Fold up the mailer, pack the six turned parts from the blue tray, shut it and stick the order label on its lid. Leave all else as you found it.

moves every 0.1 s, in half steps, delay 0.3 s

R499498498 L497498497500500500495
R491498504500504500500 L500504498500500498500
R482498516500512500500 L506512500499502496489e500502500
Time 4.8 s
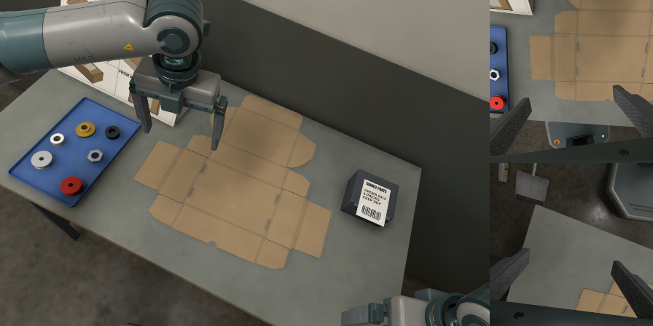C560 R588652251500600500402500520128e613573170 L489634336500600500598500480128e408589322

R467498531500522500500e515516547 L514522502498502491500
R456498543502532500500 L520530503497502489500
R448498551502540500500 L524538504495504486490
R443500554502544500500 L524542502496504484500
R441502555502544500500 L524546502496504483491
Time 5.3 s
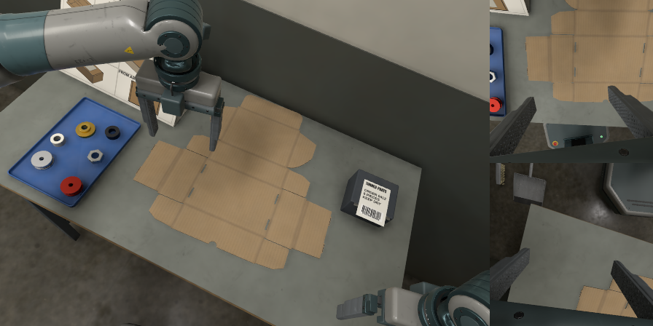C560 R584652255500600500404500529128e614574176 L491637336503600499598497479113e407590322

R441502553504546501500 L526546503496504483500
R443504554504546501500 L529546501496504483490
R443504554503546503500 L529546501496504483500
R443506554503546503500 L527544501496504483490
R444506552503546503500 L525544498494506482500
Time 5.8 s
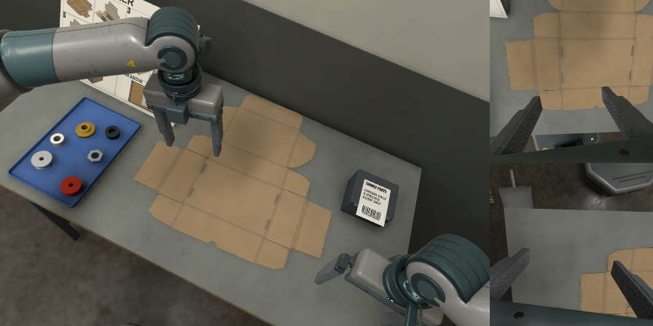C560 R573653265501600501418500557128e610560192 L496646337514599496596486477084e406598323

R444508550504546501500 L523542498494506484491
R446510548504546501500 L521542497496504484500
R449512547504546501500 L523542500496504483490
R451514547503546503500 L523546500496504483500
R451516545503546503500e465480580 L523548500496504483490
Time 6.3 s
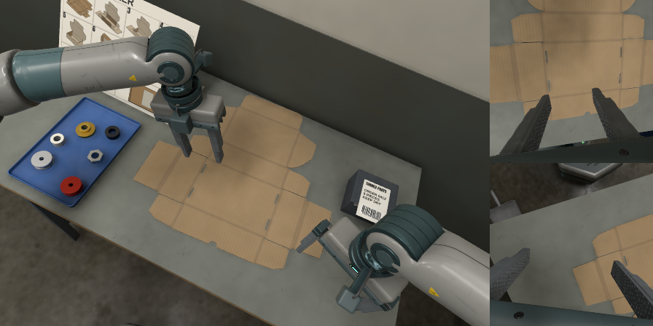C560 R563655276500600502439499580128e602549209 L502655337524597492593475474065e404608324

R450516543501544502500e472496578 L523548500496504483500
R448518541502544500500e481510576 L521546499496504483491
R450520541502544500500e488522573 L521546499496504484500
R452522542504546501500e491526570 L521546499496504484490
R455520540504546501500e491530566 L521546497496504483500
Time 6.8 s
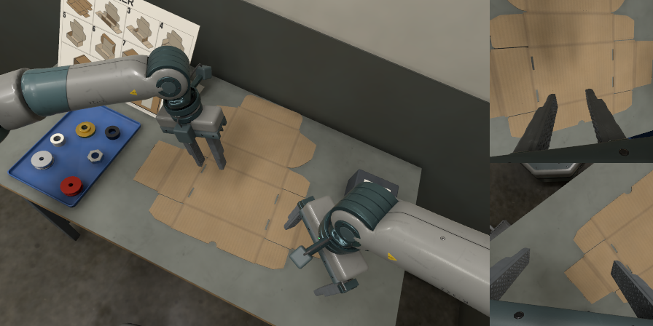C560 R554658285500600503467497594128e595545224 L507665337535593488589463473036e402617323

R455520538504546501500e492532564 L521546497494504482490
R455522538504546501500e490536564 L519546499494504482500
R456524536501546502500e486532563 L519544499496504483492
R458526537501546502500e480528563 L517546496496504483500
R460528535501546502500e476524562 L518544494496504484494
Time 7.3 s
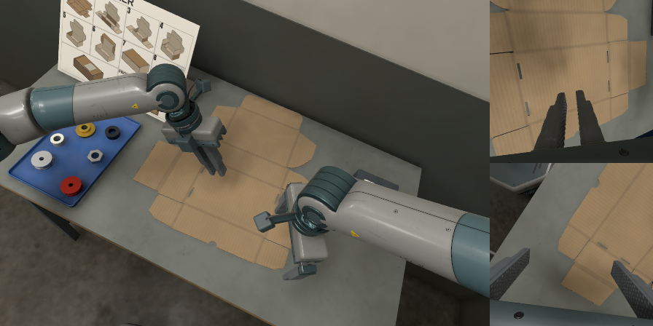C560 R545663293502600504498496600128e593550237 L511674337544588484583453472016e401627322

R461530531502546500500e476526560 L517548492495504486500
R462538529504540501500e485540560 L517546492497504489500
R464550528502528500500e486548563 L515546491
R464570526502516500500 L514546493
R466592527502508500500 L512548495
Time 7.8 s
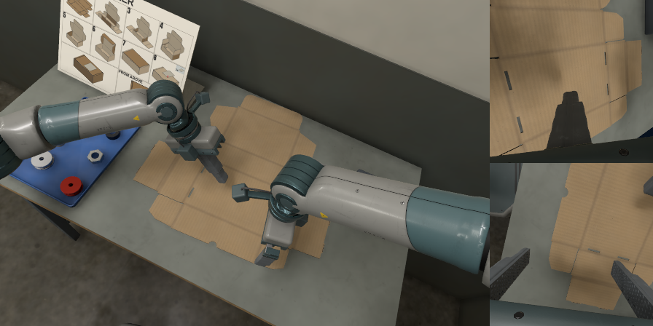C560 R537669300502600504529495596128e589555249 L515684337552583480577444471000e401637319

R467602523e471566575 L510546494
R471598517e479572565 L508540494
R477576511 L503528495
Re496544526 L501516496
hold
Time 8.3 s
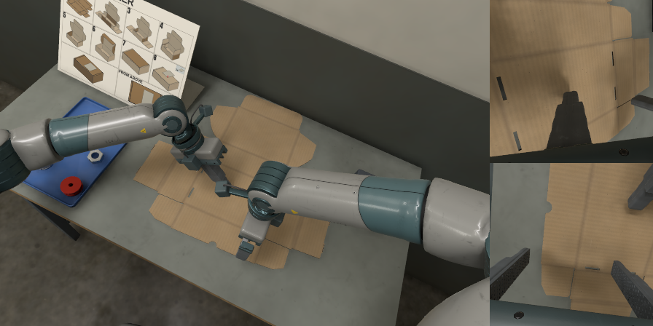C560 R531686305502600504536495593128e584566263 L518693336553582479576443471000e403642317

hold
hold
hold
hold
hold
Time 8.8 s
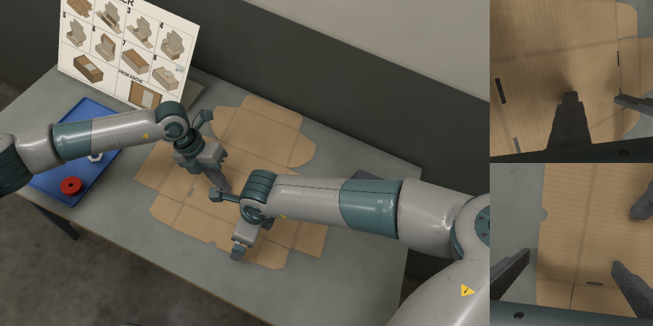C560 R530692306502600505536495593128e584571265 L518696336553582479576443471000e403644317

R497498497 L497496497
R497496497
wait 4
L499504498
L499510498
L499514498
L499516498
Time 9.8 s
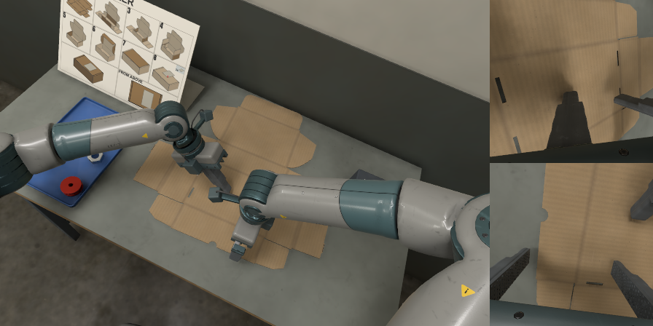C560 R530691306502600505536495593128e584571265 L518695335553582479576443470000e403644317

L498516500
L498518500
hold
hold
hold
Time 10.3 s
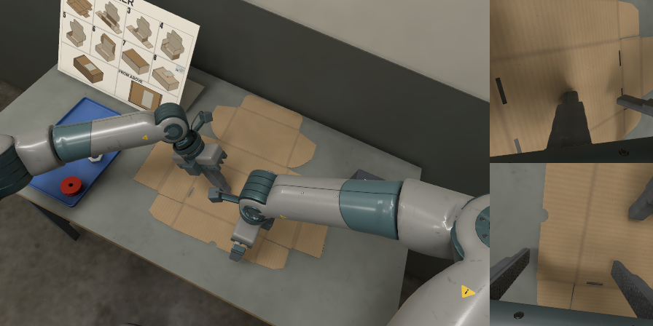C560 R529691306502600505536494593128e584571265 L518697335554582479576442470000e403645317

R500502502
R499506504
R499508506
R500510506e502518507
R501512504
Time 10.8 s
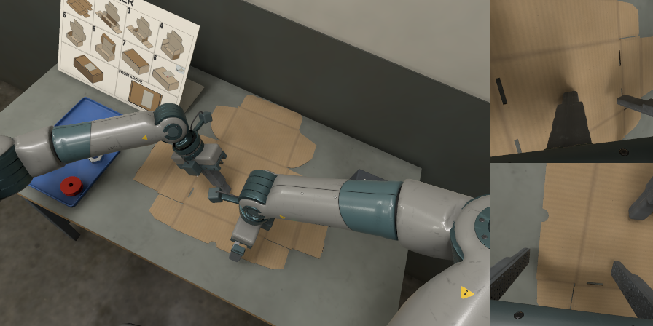C560 R529692306502600505536494593128e583571266 L518697335554581479576442471000e403645317

R500512502
R500512502
R500508502
hold
hold
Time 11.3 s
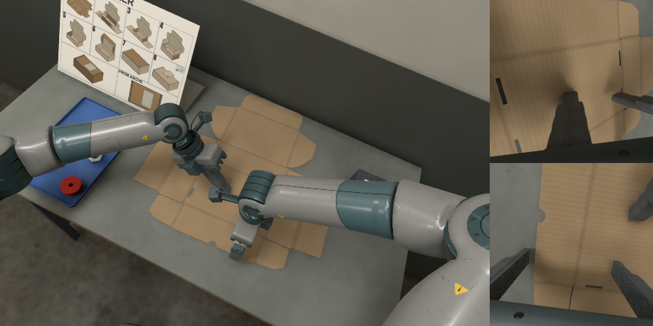C560 R529694307502600505536495593128e584574267 L518697335554581479576442471000e403645317

hold
R498500500
hold
R498500500500500502500
R500500500
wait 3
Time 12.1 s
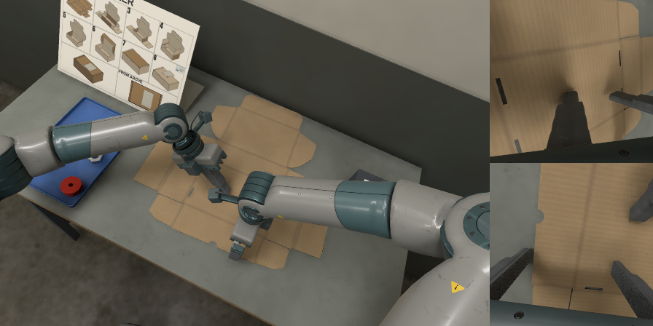C560 R529695307502600505536495593128e584575267 L518697335554581479576442471000e403645317

R507482489
R514462479
R525438465500500498500
R535424453
R544426441
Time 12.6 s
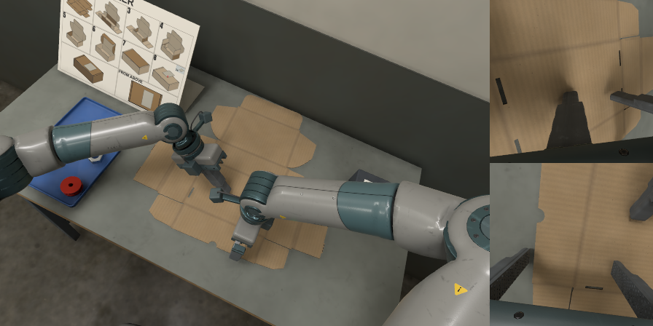C560 R530693306501600505536495593128e585573265 L518697335554581479576442471000e403645317

R550434432
R558442426e561478400
R565446422
R571450417
R575454410
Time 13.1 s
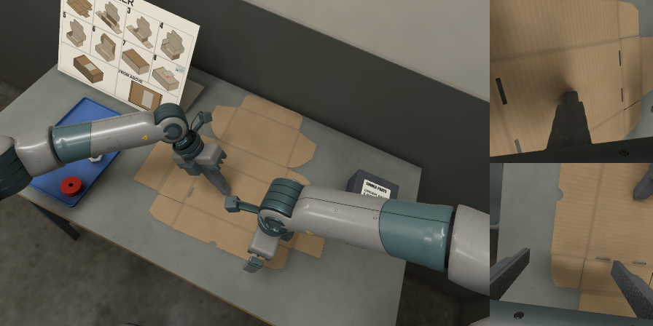C560 R539680295502600506536494593128e595565249 L518697335554581479576442471000e403645317

R578462404
R580470403e567540350
R574482412
R562492427
R541498453
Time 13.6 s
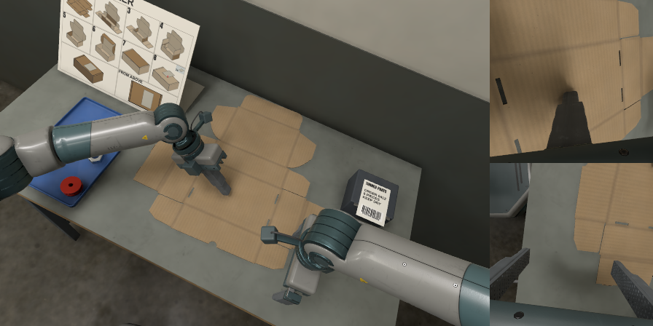C560 R554671277502600506536494593128e609567221 L518697335554581479576442471000e403645317

hold
hold
hold
hold
hold
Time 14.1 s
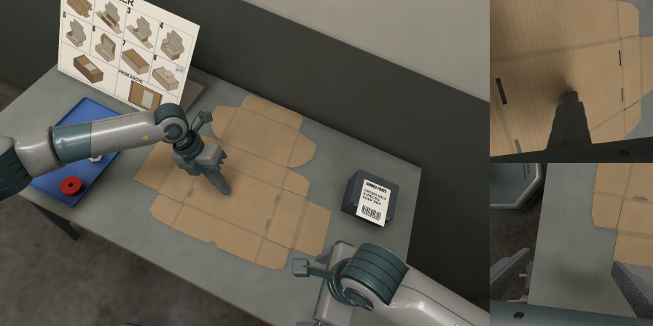C560 R562670268502600506536494593128e615574205 L518697335554581479576442471000e403645316

hold
R500498500
hold
R500496500
hold
R500498500
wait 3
R500498500
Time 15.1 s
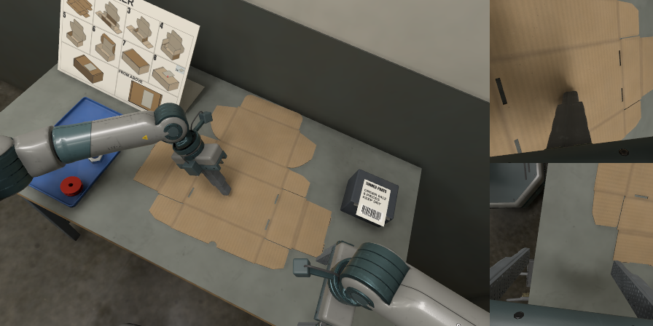C560 R563670268502600505536494593128e615574205 L518697335554581479576442471000e403645316

R502498499500502500500
R507498498500504500500
R513498497500506500500
R518498494500508498500
R520498493500510498500e504508476
R523498491502512500500e503508472
R527498490502512500500
R530498489502514500500e507514465
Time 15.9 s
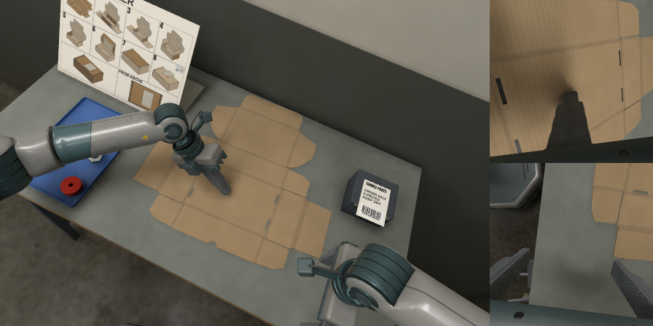C560 R565670268502600505539494592128e616576202 L518697335554581479576442471000e403645316

R532502488502514500500
R532502488502516500500e506522460
R531506485501518502500e506526458
R530506487501518502500
R528510487503520505500e507536456
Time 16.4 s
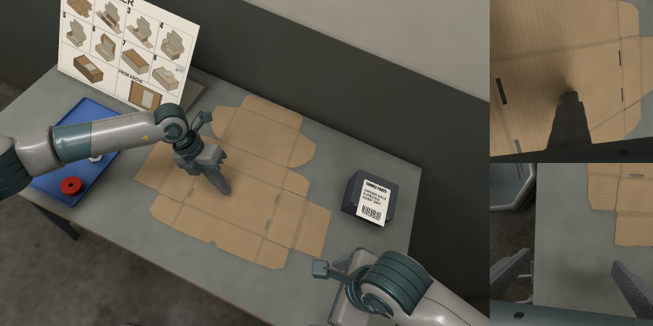C560 R571670266502600507547493588128e617580194 L518697335554581479576442471000e403645316

R526512486503518505500
R522516485502518507500e504548460
R518520488502518507500
R513522491500518508500e505556470
R508526494499516510500e504560474
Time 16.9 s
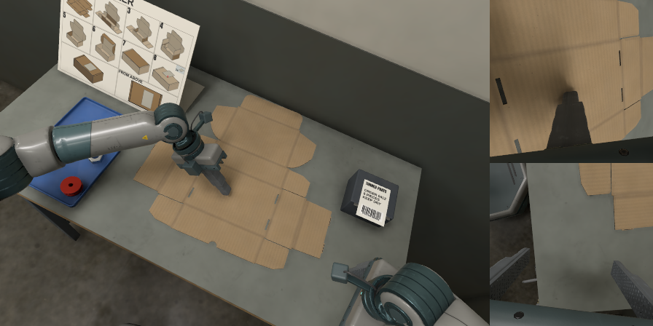C560 R577672263500600508558493581128e619589185 L518697335554581479576442471000e403645316

R501528496501514511500
R494532500501514511500e504570484
R486532505501512513500
R481534510499510512500e501588502
R473534516499506512500
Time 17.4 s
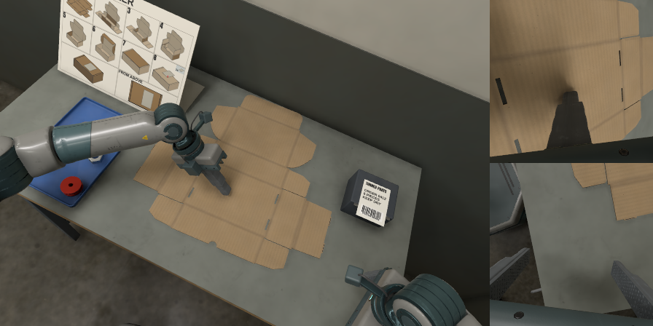C560 R579677262494599509567497574128e620601179 L518697335554581479576442471000e403645317

R465532524501504513500e497596522
R457534530500502515500e495592534
R452530533499500512500e495580542
R446528540499496512500e493578554
R444522543499494510500e491572562
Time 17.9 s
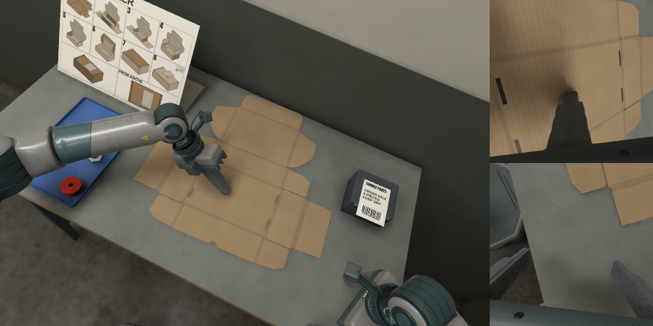C560 R575683264486598510571503570128e619618181 L518697335554581479576442471000e403645316

R439520546500492508500e489566569
R436516550500490506500e487560577
R433512551499488506500e485552585
R433506553499486504500e483544591
R433502553500484502500e482534595
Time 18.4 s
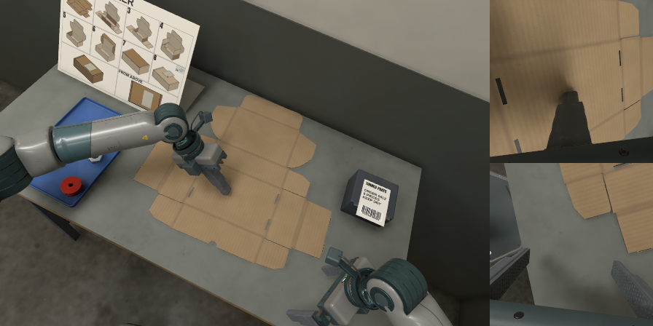C560 R564689272478597509569509572128e618632193 L518697335554581479576442471000e403645317

R435498554500484498500e482524596
R437494552501484496500e479516598
R440490551501484494500e477508597
R443486547500482494500e475500597
R445484546500482492500e476492595
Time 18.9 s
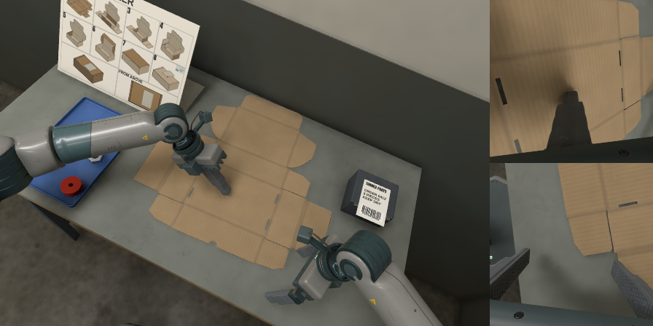C560 R551690283476597506561511578128e614638212 L518697335554581479576442471000e403645317

R449482545501482490500e474486593
R454480542501484488500e473480590
R459478541501484488500e474476584
R463478538502486486500e473472580
R466478535503486486500e475468574
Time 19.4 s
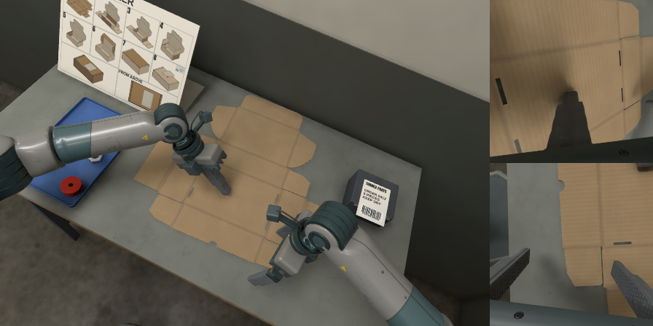C560 R541687292480598503552508585128e609637230 L518697335554581479576442471000e403645317

R471478532503486486500e475466568
R474478529503488486500e476466562
R479478526502490486500
R482480522502490486500e477468552
R484482521501492488500
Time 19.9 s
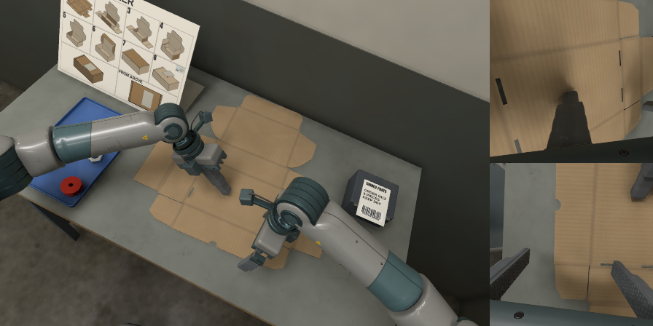C560 R534683299489599503544502590128e604631244 L518697335554581479576442471000e403645317

R487482519503492488500e482468539
R490484516502494490500
R493486513502496490500
R493488511502496492500e488480522
hold
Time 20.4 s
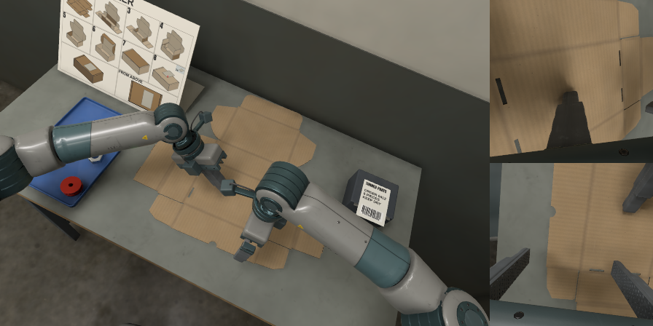C560 R531680304498600504538497592128e600625253 L518697335554581479576442471000e403645317

R497494505
hold
hold
hold
R496534501
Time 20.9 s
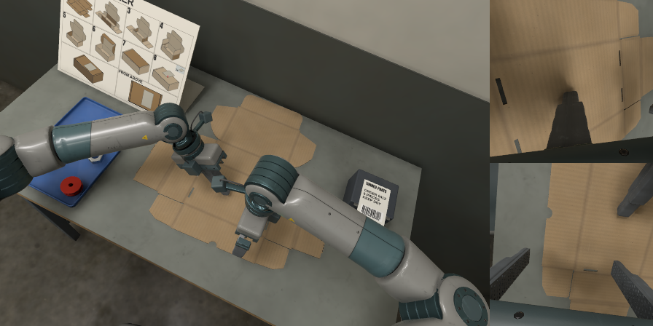C560 R530678305502600505536495593128e599622256 L518697335554581479576442471000e403645316

R493570502
R495600505
R497604505500500498500
R499578504
R500546502
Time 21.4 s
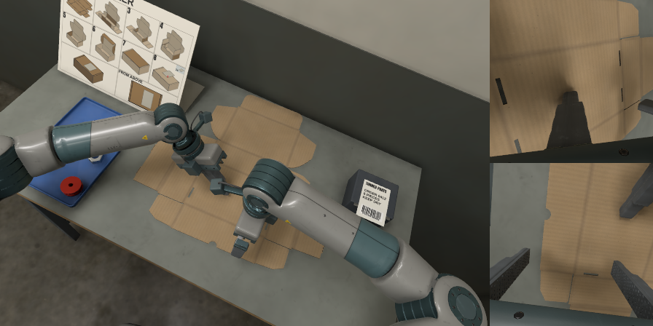C560 R529686306502600505536495593128e598627255 L518697335554581479576442471000e403645316

hold
hold
hold
hold
hold
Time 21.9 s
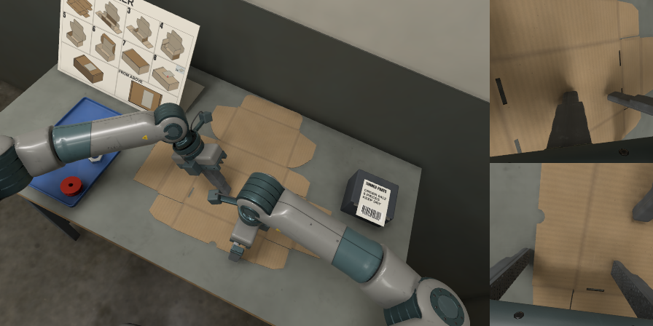C560 R529696306502600505536494593128e597632254 L518697335554581479576442471000e403645317

R498500500
R498504500
R498506500
R498508500
R498508500
R498508500
R498506500
R498498500
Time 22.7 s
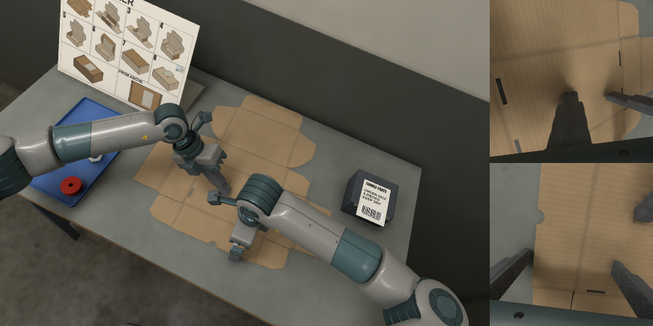C560 R529697306502600505536494593128e597633254 L518697335554581479576442471000e403645316

hold
hold
hold
hold
hold
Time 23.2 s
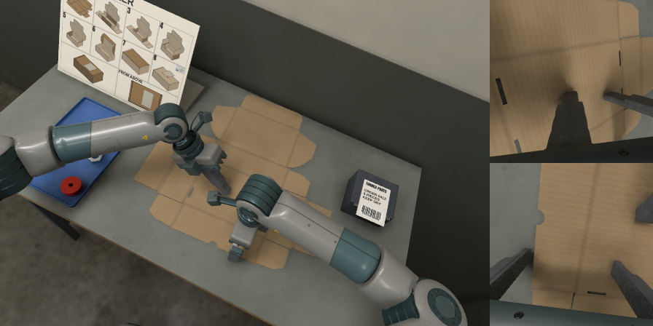C560 R529698306502600505536495593128e597633254 L518697335554581479576442471000e403645316

R500500500
R500500502500500502500
hold
R499500504
R499500506
R500500506
R500500506
R500500506
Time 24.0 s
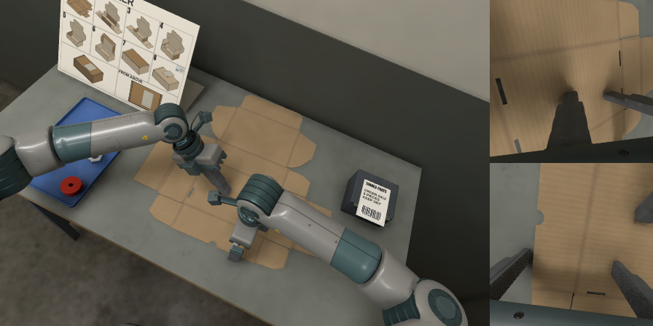C560 R529698307501600505536495593128e597633254 L518697335554581479576442471000e403645316

R500500506
R501500504
hold
hold
hold
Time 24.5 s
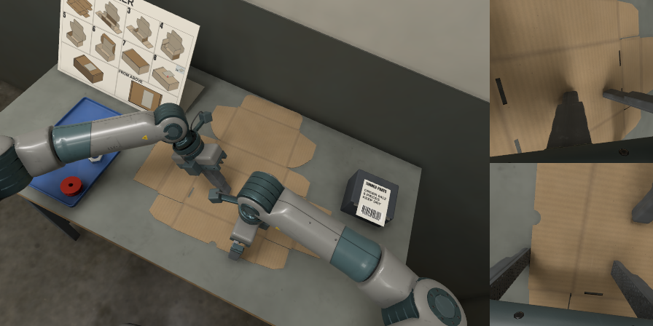C560 R529698308501600504536495593128e597633255 L518697335554581479576442471000e403645316

R501500502
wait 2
R501498504
R501496504 L499518498
R501494502
R500490502
R501486504
R501484504
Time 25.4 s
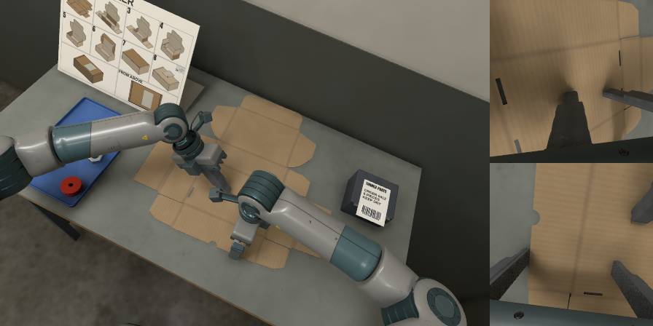C560 R530698308501600504536496593128e597633255 L518697336554581479576442471000e403645316

R501482504
R501480504
R500480502
R501478502
R502478507
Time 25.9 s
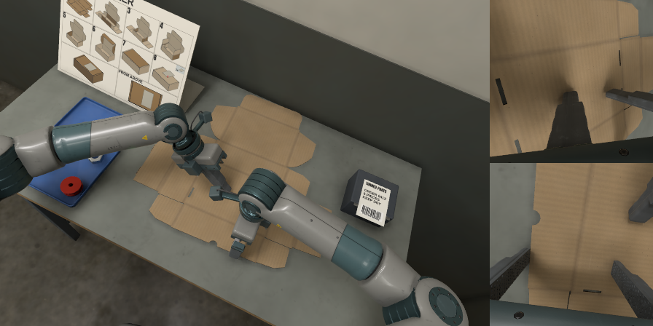C560 R530695309501600505536495593128e597631255 L518697336554581479576442471000e403645316

R504476509
R503478511
R503478513
R503480511
R504486509
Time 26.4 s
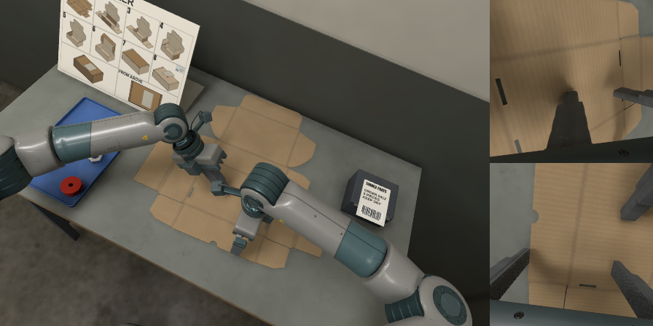C560 R530691310501600505536495593128e597629256 L518697336554581479576442471000e403645317

hold
hold
hold
R483510487
R469524478498500500500
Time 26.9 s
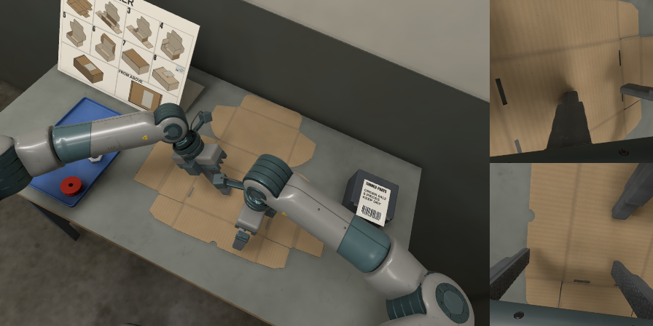C560 R531689312501600505536495593128e597628257 L518697336554581479576442471000e403645317

R462540478
R468548488
R479540495
R488524497
hold
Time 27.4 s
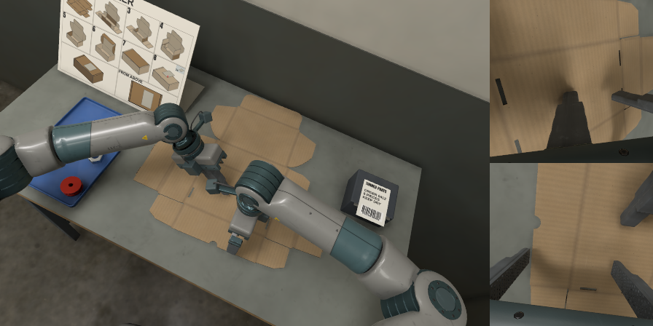C560 R526693309502600504536496593128e595631258 L518697336554581479576442471000e403645316

hold
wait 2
R500500500500498500500
R500502502
R499504504
R497506503
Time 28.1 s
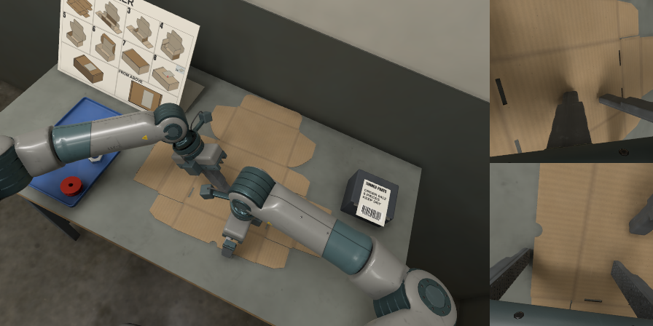C560 R525697309502600504536496593128e594633258 L518697336554581479576442471000e403645316

R498506501
R500506502
R500506500
R502506500
hold
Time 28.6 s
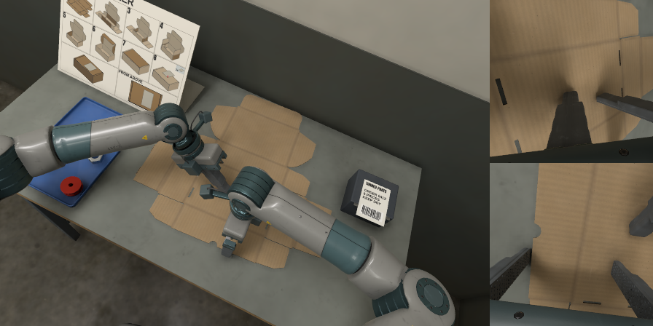C560 R525698309502600504535496594128e593634258 L518697336554581479576442471000e403645316

R500500500
hold
hold
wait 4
R501498502
hold
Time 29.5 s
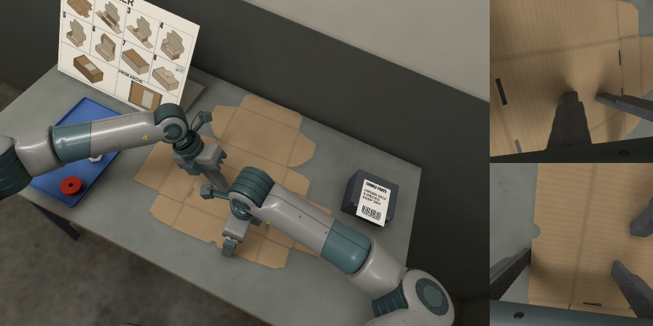C560 R525698309501600504535496594128e593634258 L518697336555581479576442471000e403645316

R501498504
R501500504
hold
hold
R501500502500500500500
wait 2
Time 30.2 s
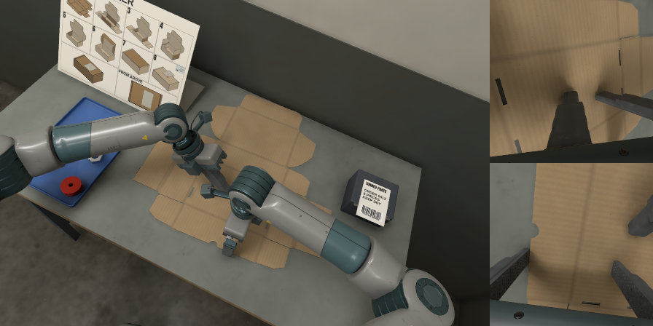C560 R525698310501600504535496594128e593634258 L518697336555581479576442471000e403645316

hold
R501496502
hold
R501494502
R501492502
hold
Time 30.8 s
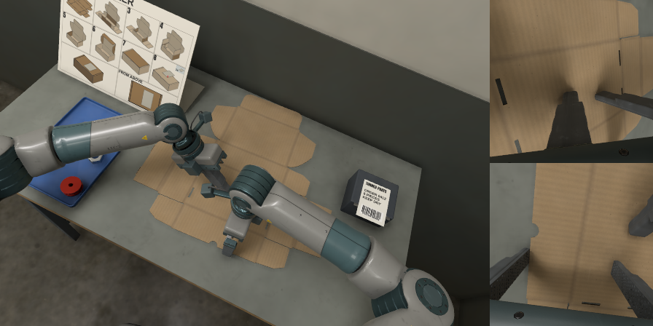C560 R525698310501600503535497594128e593634258 L518697336555581479576442471000e403645316

hold
hold
hold
R499496504
R499494504
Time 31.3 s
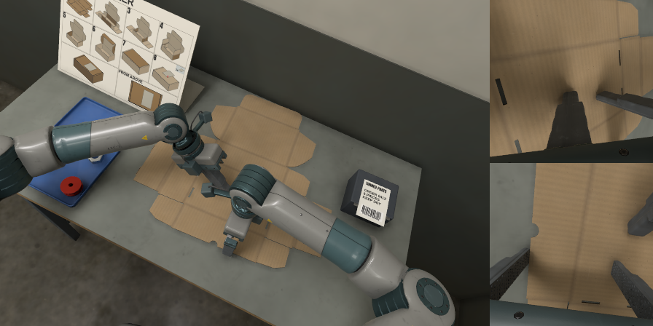C560 R525698310501600503535497594128e593633259 L518697336555581479576442471000e403645316

hold
R499492504
hold
hold
hold
hold
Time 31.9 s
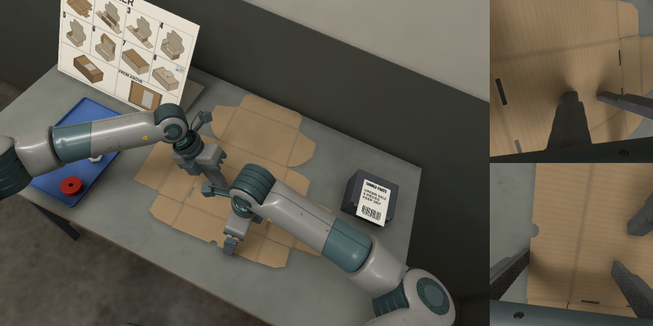C560 R525697310501600503535497594128e593633259 L518697336555581479576442471000e403645316

R499494504
R499490504
R499488504
R499486504
R499488504
R499490504
